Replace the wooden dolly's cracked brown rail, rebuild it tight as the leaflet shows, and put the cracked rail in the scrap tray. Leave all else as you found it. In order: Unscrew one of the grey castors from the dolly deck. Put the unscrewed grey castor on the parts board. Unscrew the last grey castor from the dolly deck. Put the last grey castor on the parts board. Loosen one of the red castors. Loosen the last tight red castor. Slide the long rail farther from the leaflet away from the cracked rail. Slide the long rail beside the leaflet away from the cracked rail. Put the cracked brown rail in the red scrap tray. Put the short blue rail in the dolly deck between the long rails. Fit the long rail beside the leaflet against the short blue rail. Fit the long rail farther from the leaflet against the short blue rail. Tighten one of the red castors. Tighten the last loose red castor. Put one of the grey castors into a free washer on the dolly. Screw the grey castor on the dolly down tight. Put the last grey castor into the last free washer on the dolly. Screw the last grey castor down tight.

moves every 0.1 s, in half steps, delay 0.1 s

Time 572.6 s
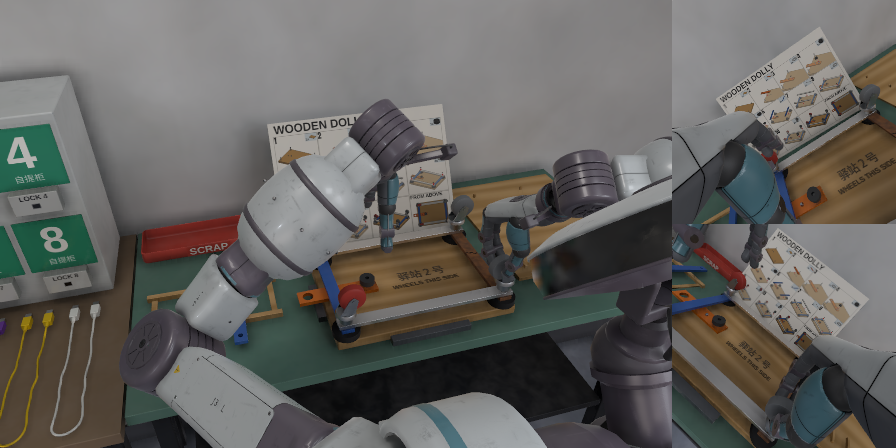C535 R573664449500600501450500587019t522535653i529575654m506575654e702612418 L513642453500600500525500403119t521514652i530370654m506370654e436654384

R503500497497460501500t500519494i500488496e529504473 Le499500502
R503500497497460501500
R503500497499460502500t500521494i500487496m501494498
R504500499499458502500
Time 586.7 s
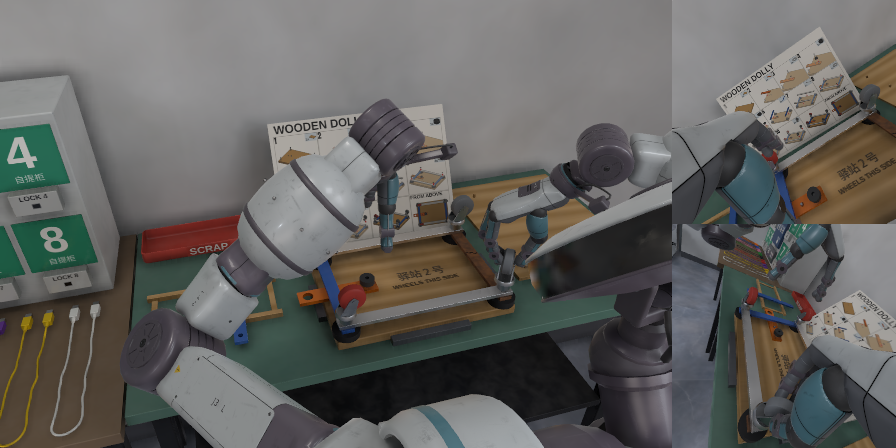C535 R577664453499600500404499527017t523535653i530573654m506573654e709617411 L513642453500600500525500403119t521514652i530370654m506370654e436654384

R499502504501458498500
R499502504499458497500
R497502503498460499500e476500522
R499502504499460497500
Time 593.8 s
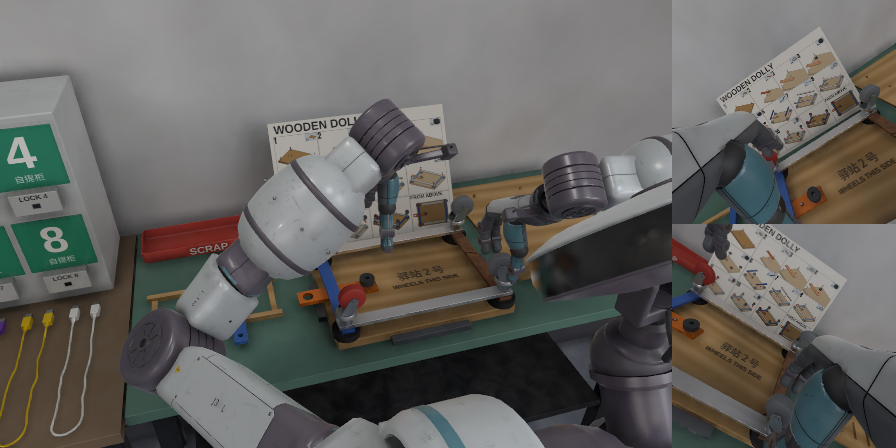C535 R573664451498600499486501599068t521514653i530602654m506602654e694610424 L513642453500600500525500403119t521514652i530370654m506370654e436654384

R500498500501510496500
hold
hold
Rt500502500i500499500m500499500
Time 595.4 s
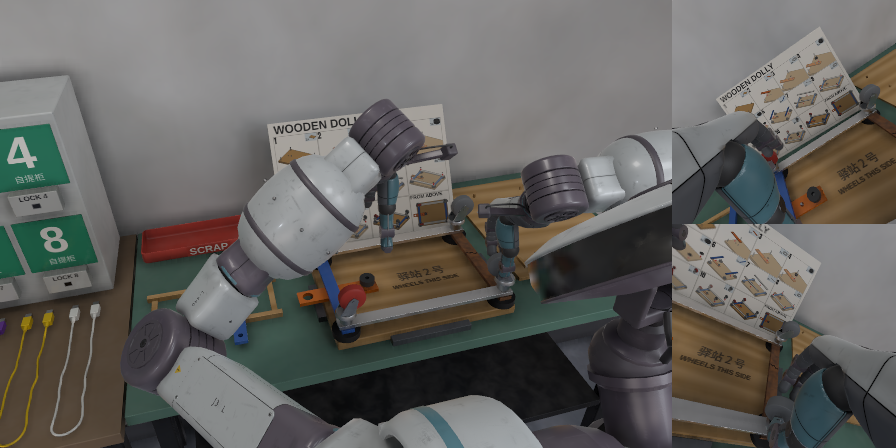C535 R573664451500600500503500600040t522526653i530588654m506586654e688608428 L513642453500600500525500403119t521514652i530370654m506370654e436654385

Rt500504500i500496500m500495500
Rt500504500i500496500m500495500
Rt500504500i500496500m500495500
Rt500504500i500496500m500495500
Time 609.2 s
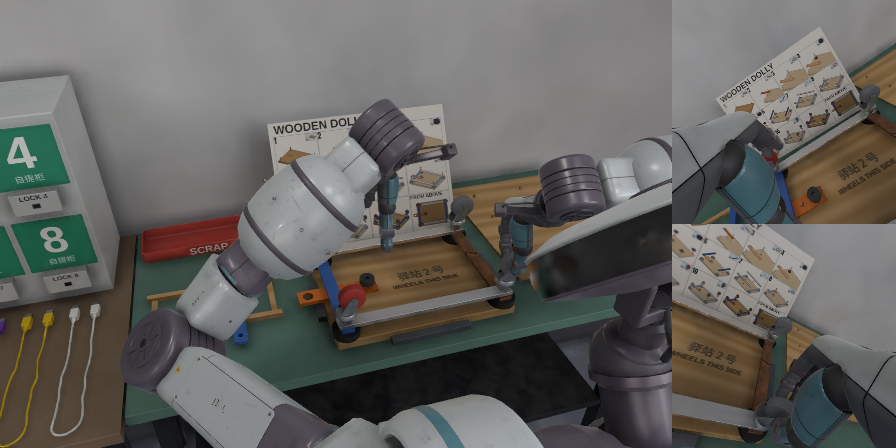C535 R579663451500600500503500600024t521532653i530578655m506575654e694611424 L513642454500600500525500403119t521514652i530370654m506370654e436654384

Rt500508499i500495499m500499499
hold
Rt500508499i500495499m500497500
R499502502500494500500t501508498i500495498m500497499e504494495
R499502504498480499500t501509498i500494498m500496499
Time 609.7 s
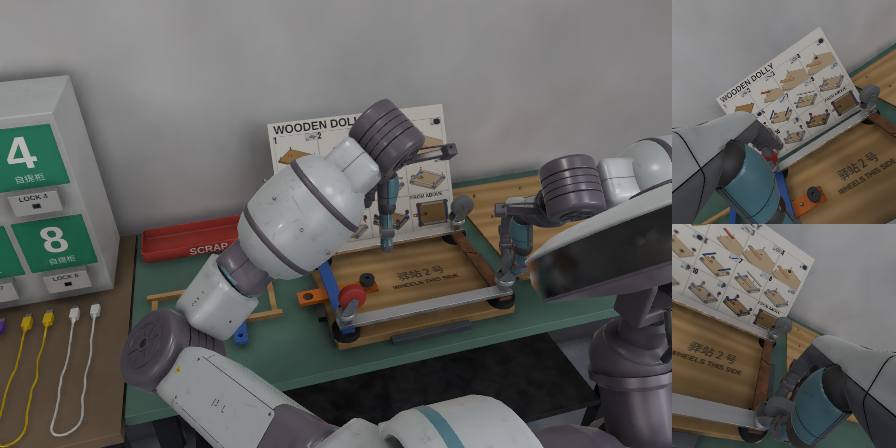C535 R579663451500600501503499600021t521534653i530576655m506575654e695611424 L513642453500600500525500403119t521514652i530370654m506370654e436654384

R499500504500466500500t501511498i500494499m501496499
R501502504500460500500t501512497
R499502504499458502500t501513497i499494499
R499502504499460502500t501514497i499493498m500496499
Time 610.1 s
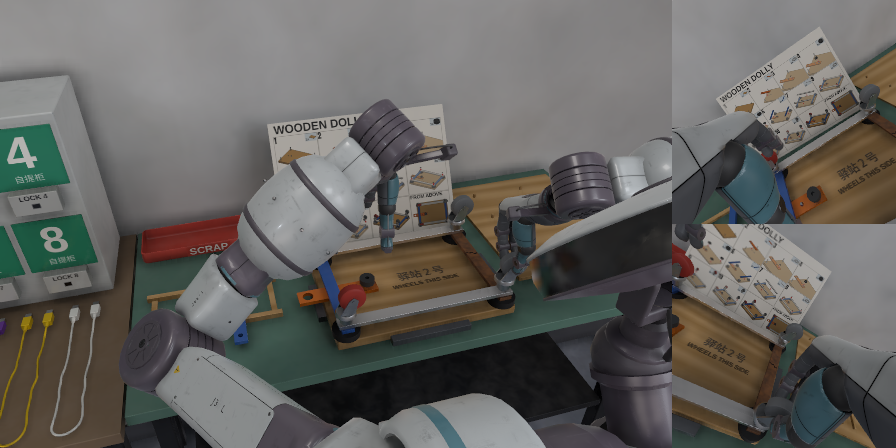C535 R579663451500600501483500599019t522534653i530574655m506574654e699612420 L513642453500600500525500403119t521514652i530370654m506370654e436654384

R499502504499460502500t501515496m500496498e532506470
R499502504499460502500t501516496i500492497
R499502504497460501500
R499502504497460501500t501518495i500491497m500495498
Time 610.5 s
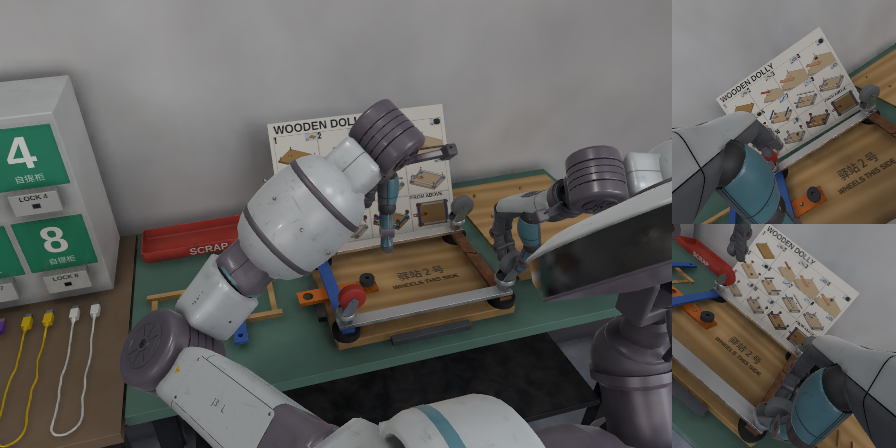C535 R578663452500600501456499590019t522534653i530574655m506573654e706613415 L513642453500600500525500403119t521514652i530370654m506370654e436654384

R499502504500460500500
R499502504499460502500t502519495i499490497
R497502503497460501500t502520495m501494498
R497502503497460501500t502521494i499489496e509500490
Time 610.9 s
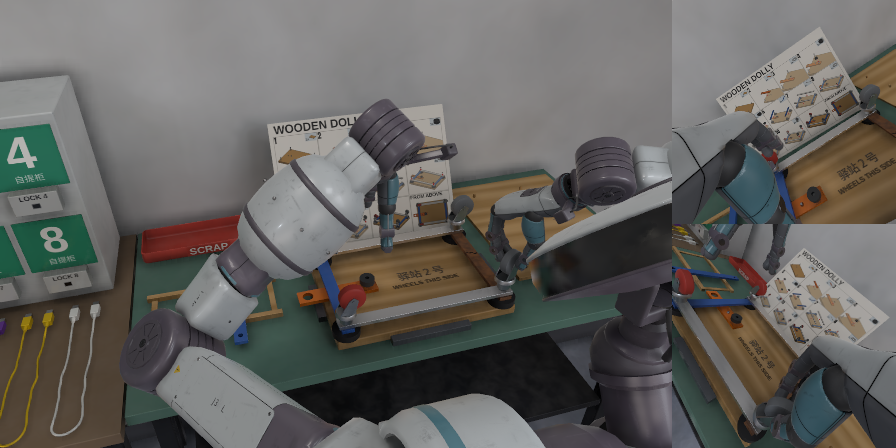C535 R578663453500600501433500574018t521535653i530574654m505573654e709616411 L513642453500600500525500403119t521514652i530370654m506370654e436654384

R497502503500460500500
R497502501500460500500t502522493i500487495m500493497
R497502501498460499500
R497502503498460499500t502524493i500486495
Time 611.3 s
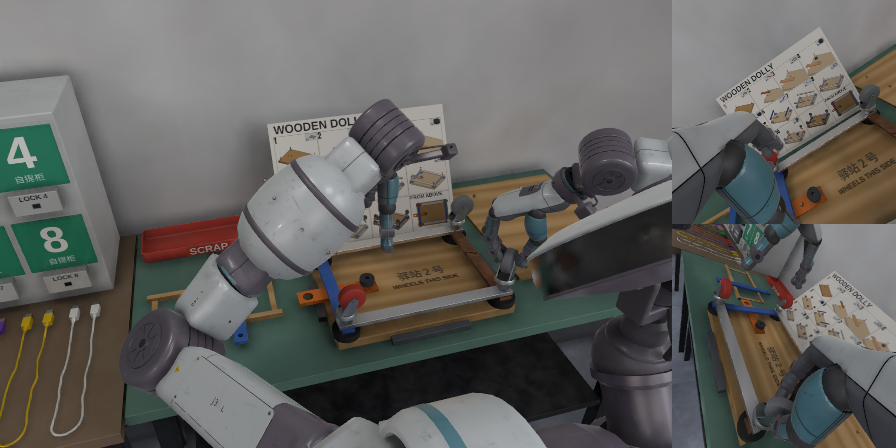C535 R577663453500600501415500552018t522535653i530574654m506573654e710616410 L513642453500600500525500403119t521514652i530370654m506370654e436653384

R495502503498458499500
R495500503500460500500t502526492i499485495m501492497
R497500501500460500500
R497500501498460499500t503527491i499484494m501491496e487502515
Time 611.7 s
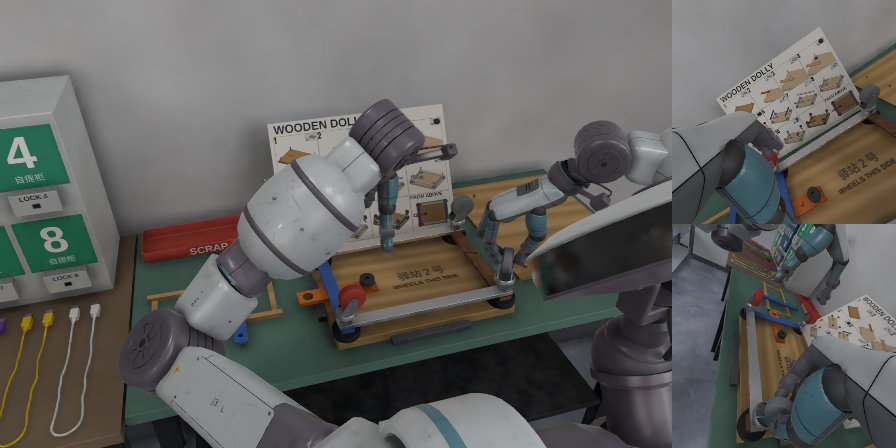C535 R577663453500600501403500525018t521536653i530574654m505573654e709618412 L513642453500600500525500403119t521514652i530370654m506370654e436653384

R496502501498460499500
R496502501498460499500
R497500501498460499500
R497500501498460499500
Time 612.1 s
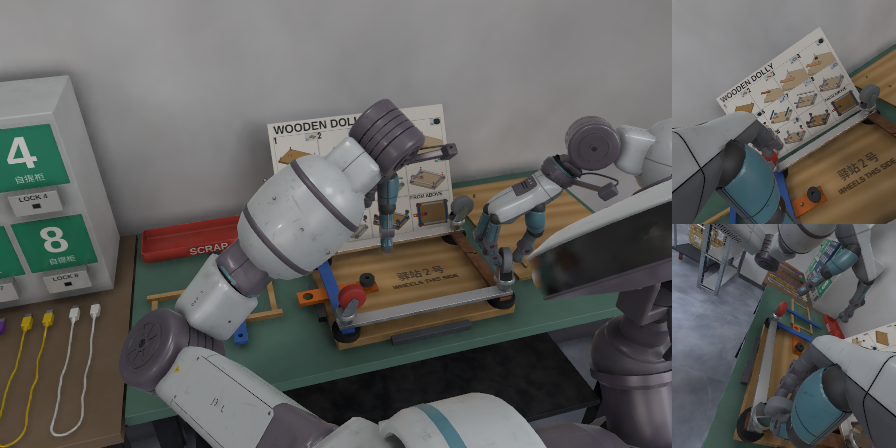C535 R576663453500600500400500497017t522536653i530574654m506574654e706619415 L513642453500600500525500403119t521514652i530370654m506370654e436653384

R497500501501460498500e473502525
R498502499501460498500
R496502499501460498500
R497500501501460498500
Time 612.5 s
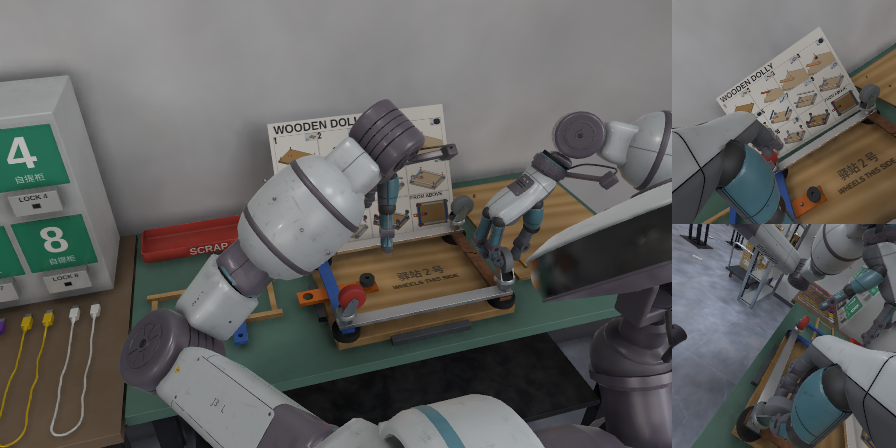C535 R575663453499600500406499465017t522536653i530574654m506574654e699621421 L513642453500600500525500403119t521514652i530370654m506370654e436654384

R498502499501460498500e466502527
R498500499499460497500
R498500499499460497500
R498500499501460498500
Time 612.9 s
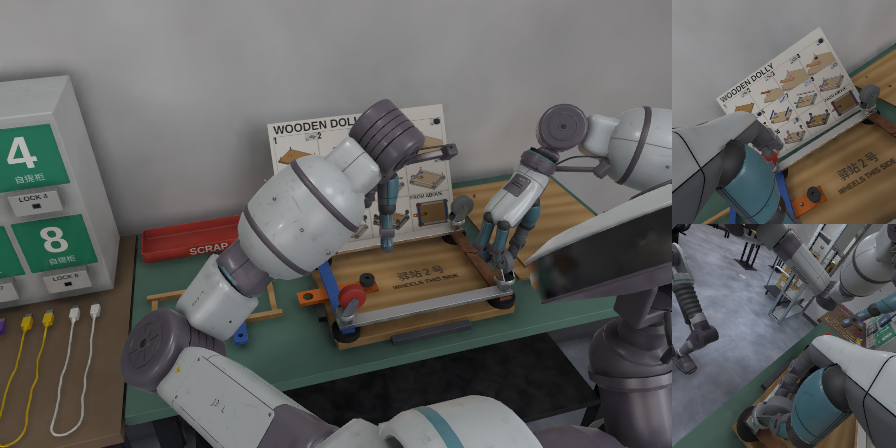C535 R575663453499600500418499443017t522536653i530574654m506574654e694622425 L513642453500600500525500403119t521514652i530370654m506370654e436654385

R499500497501460498500e463498524
R499500497501460498500
R498500499501460498500
R498502499501460496500
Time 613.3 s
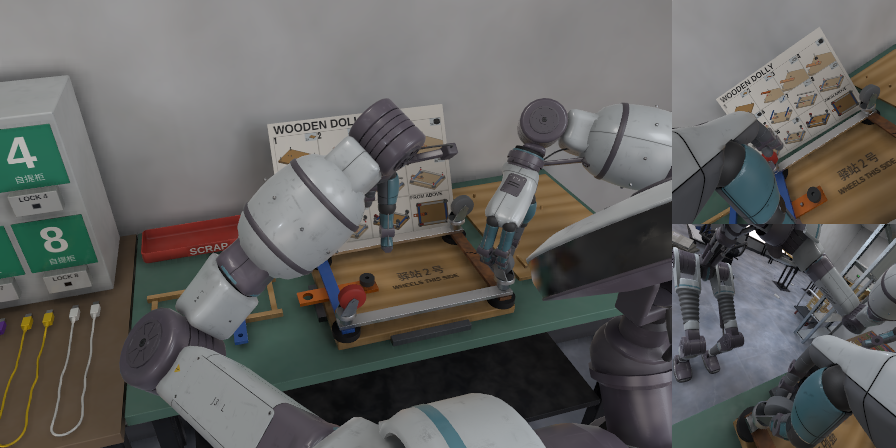C535 R574663452499600499437499422017t522536653i530574654m506574654e688622430 L513642454500600500525500403119t521514652i530370654m506370654e436653384

R500500500501460496500e461494524
R499500497501460498500
R499500497503460499500
R499500497503460497500
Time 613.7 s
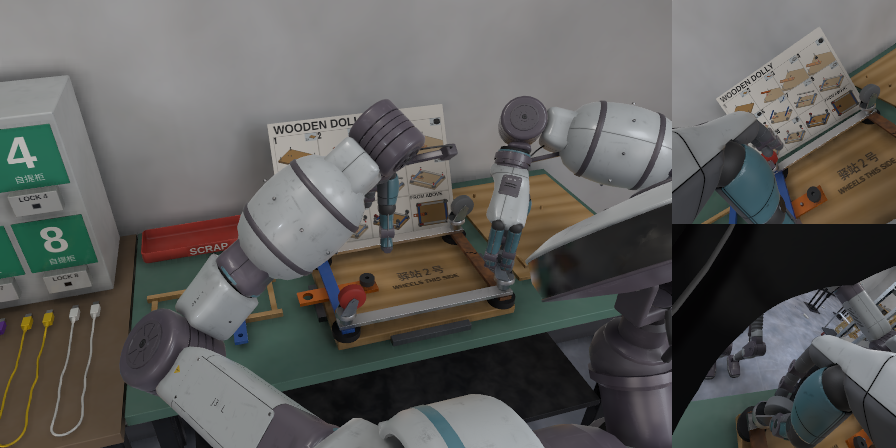C535 R574663452499600499461499408017t522536653i530574654m506574654e680623434 L513642453500600500525500403119t521514652i530370654m506370654e436654384

R501500498503460497500e463494518
R500500500501460496500
R500500500501466498500
hold
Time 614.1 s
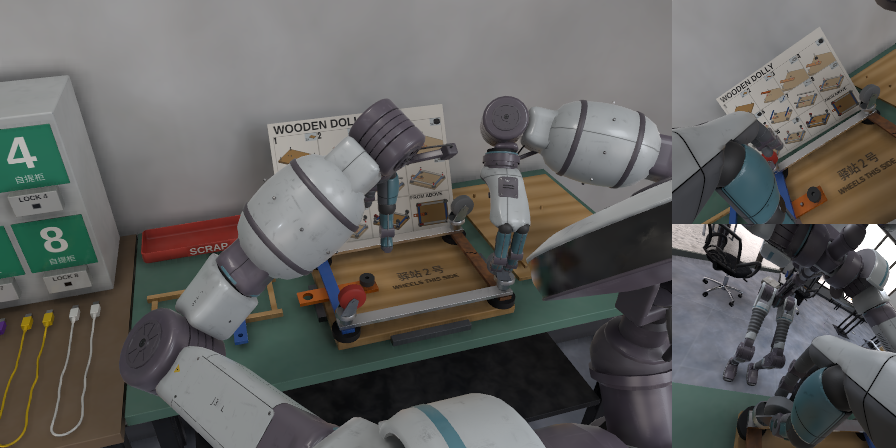C535 R574663451499600499492499400018t522536653i530574654m506574654e672623439 L513642453500600500525500403119t521514652i530370654m506370654e436653384

R499500502503494499500
hold
hold
R499492502
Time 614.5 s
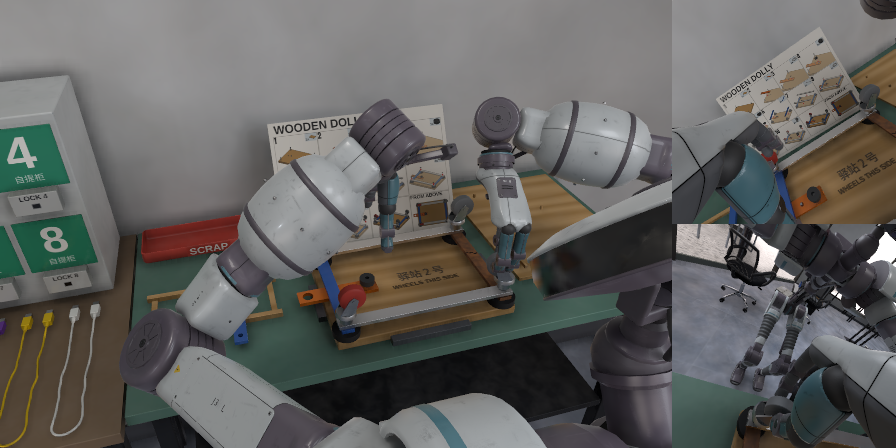C535 R574663451499600499498499400018t522536653i530574654m506574654e671623439 L513642453500600500525500403119t521514652i530370654m506370654e436654384

R500484500
R500478500t502529490i499481493m500489496
R502478501503504499500t501522493i499486495e503482499
R504470501501516498500t500516496i499490497m500491497
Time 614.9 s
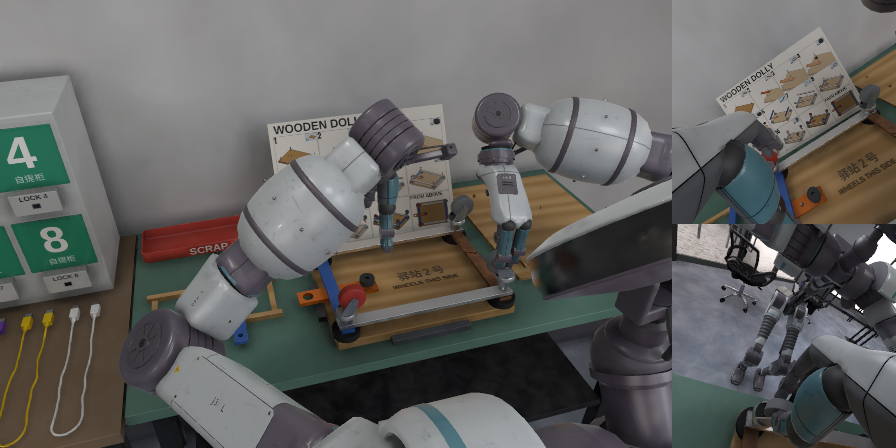C535 R574661451500600499498499400012t523540652i530571654m506574655e671622439 L513642454500600500525500403119t521514652i530370654m506370654e436654384

R508462507500528500500t501518495i499489496m501491496
R519464514500536500500t501521493i500487495m501490495
R528478523500540500500t502524492i500485494m501489495
R537488530500540500500t502525491e550492474
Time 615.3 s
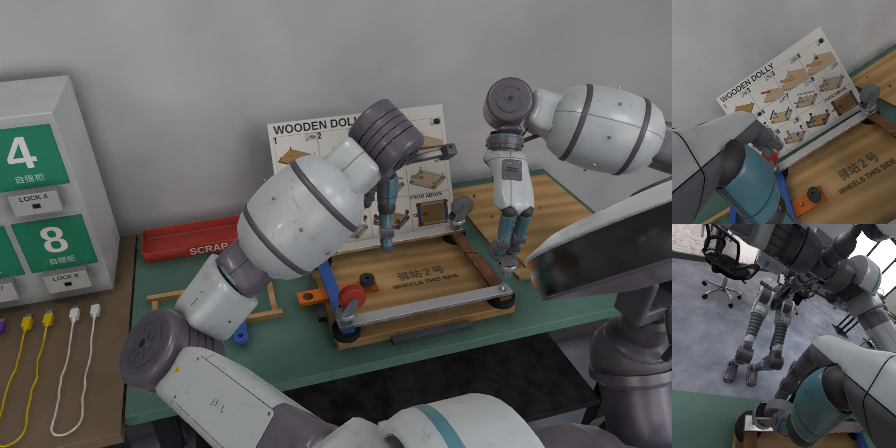C535 R576654453501600500477500403012t522540653i530571654m506574655e677619436 L513642453500600500525500403119t521514652i530370654m506370654e436654384

R540490533500538500500i499485494m501488494
R542492534500538500500
R544496535501538503500
R546498535502538501500e550498467
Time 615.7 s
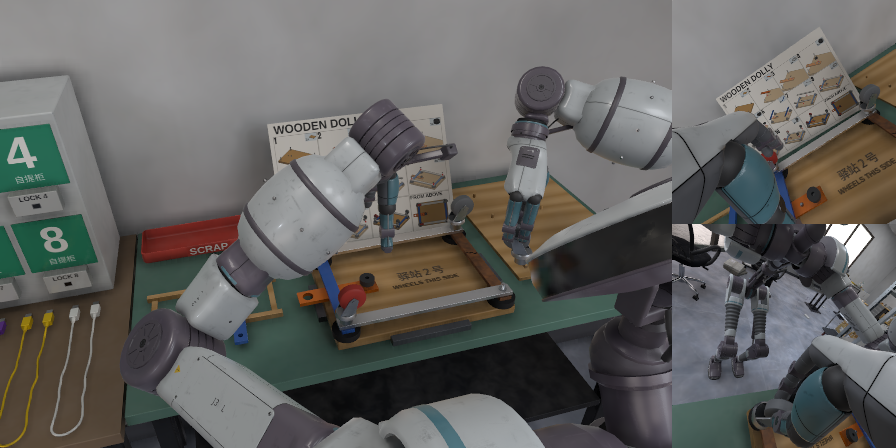C535 R583652459501600499455500411012t522540652i530571654m506574655e685618432 L513642454500600500525500403119t521514652i530370654m506370654e436654384

R545498537500538500500
R545498537500538500500
R545502537500538500500
R545500537502538501500e542498467
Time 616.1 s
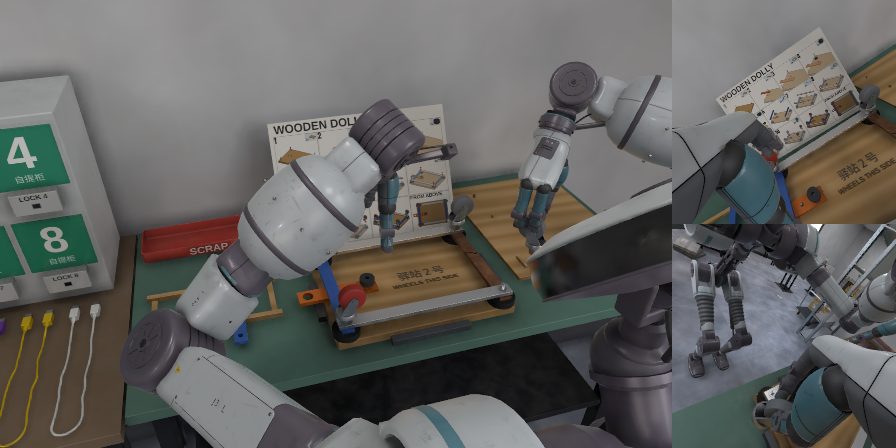C535 R594652467500600499430500429012t522540652i529571654m506574655e696618424 L513642454500600500525500403119t521514652i530370654m506370654e436654384

R543500538502538501500
R540498540502538501500
R536498538500538500500
R536500540500538500500
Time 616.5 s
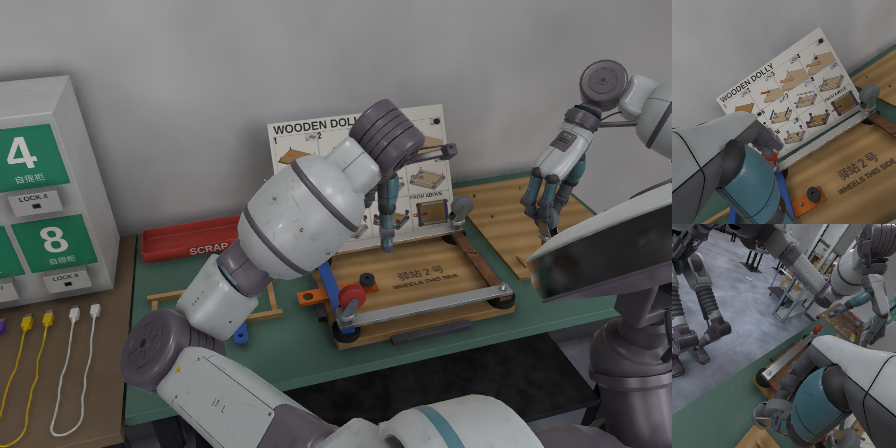C535 R602652475500600500413500450012t522540652i529571654m506574655e703619418 L513642453500600500525500403119t521514652i530370654m506370654e436654384

R533500544502538501500e524496476
R531502543502538501500
R527502542502538501500
R525506541500538500500
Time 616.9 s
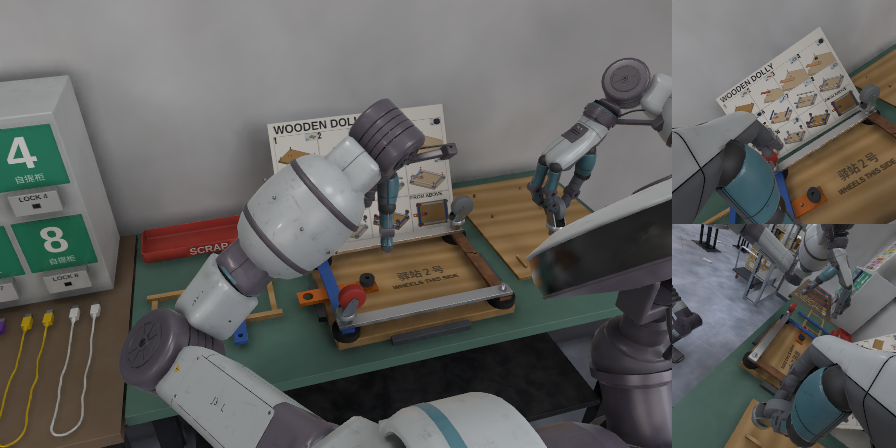C535 R608652483500600500404500472012t522540652i529571654m506574655e706618414 L513642454500600500525500403119t521514652i530370654m506370654e436653384

R526504544502538501500
R524504543502538501500
R522502543502538501500e512492487
R520502544502538501500
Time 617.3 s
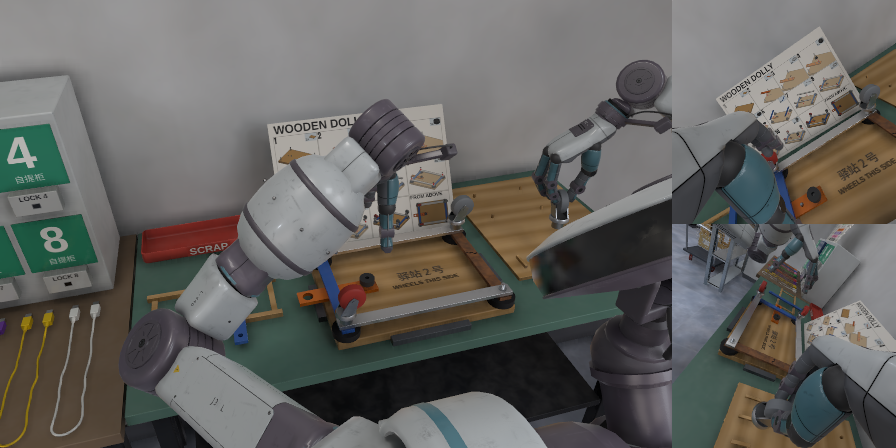C535 R614654492500600499400500503012t522540652i529571654m506574655e710618411 L513642454500600500525500403119t521514652i530370654m506370654e436653384

R519500546502538501500
R519502546503538499500
R517504545501538498500
R515504547500538500500
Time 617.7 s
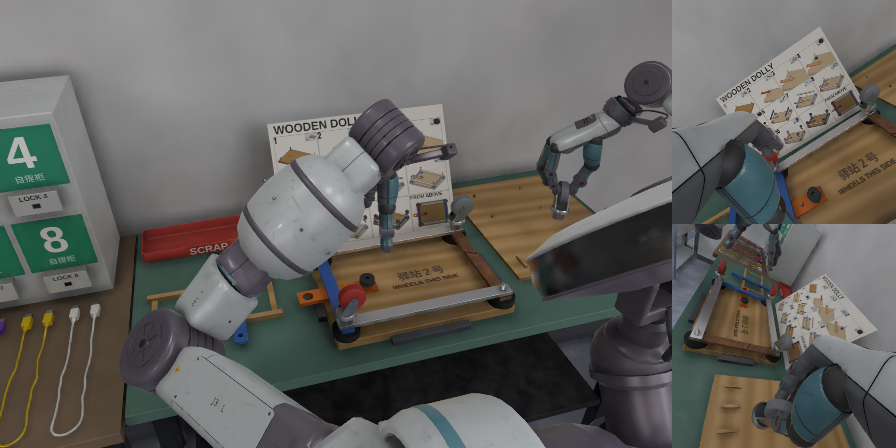C535 R618654502500600499404500529012t522540652i529571654m506574655e711618410 L513642454500600500525500403119t521514652i530370654m506370654e436654384

R512502548502538501500
R512504548503538499500e501490498
R513506546503538499500
R513506546503538499500t501524492m500487493
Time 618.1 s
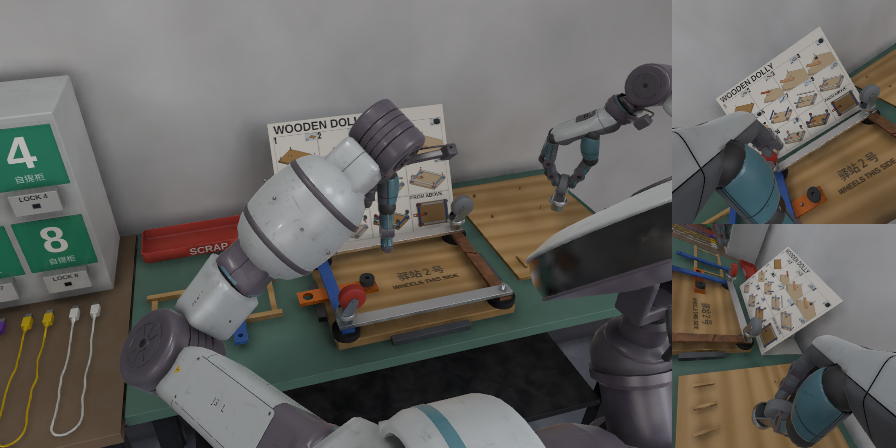C535 R621655512500600499416500554012t522540652i529571654m506574655e710616411 L513642454500600500525500403119t521514652i530370654m506370654e436654384

R513506546502538501500
R512506548502538501500
R512506550503538499500
R510506547503538499500e485488516
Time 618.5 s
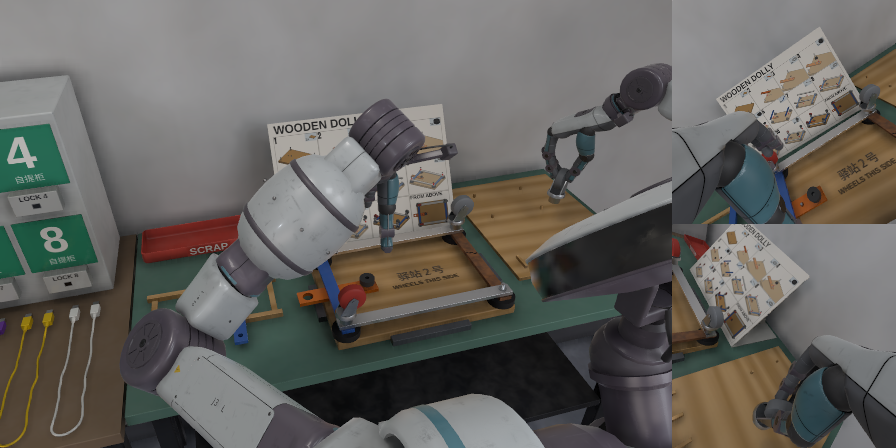C535 R624656521499600499434500575012t522540653i529571654m505573655e708616413 L513642454500600500525500403119t521514652i530370654m506370654e436654384

R509508545501538498500
R511510545501538498500
R509514545503538499500
R506524542503538499500
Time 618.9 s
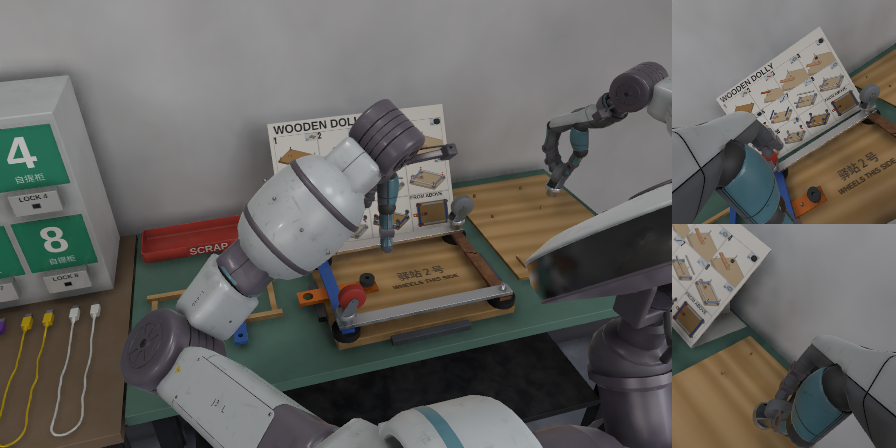C535 R626658530499600499453501588012t522540653i529571654m505573655e705614415 L513642454500600500525500403119t521514652i530370654m506370654e436654385

R503530537503536499500
R501524523503522499500
hold
hold
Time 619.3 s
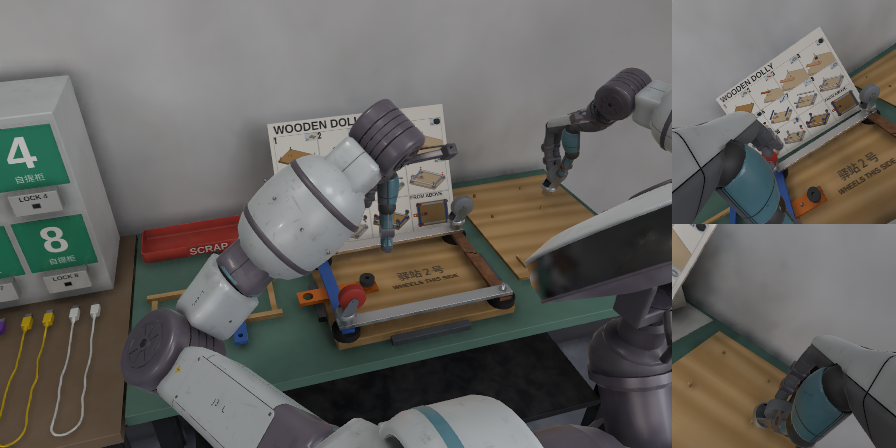C535 R627663537499600500474500597012t522540653i529571654m505573655e702615419 L513642454500600500525500403119t521514652i530370654m506370654e436654385

hold
hold
R497506501499500497500e494492505
R495512503
